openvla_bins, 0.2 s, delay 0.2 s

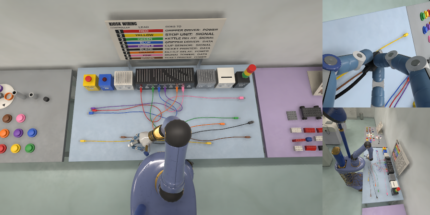R -167 217 1120, -77 40 49, -56 -80 -22, 8, tips 0 -14 145, 4 2 140, -13 11 146. Base. Camera 1264, 0 -26 -97

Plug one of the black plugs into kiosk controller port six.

153 98 131 127 123 158 0 128 130 126 126 127 127 131 126 125 128 128 128
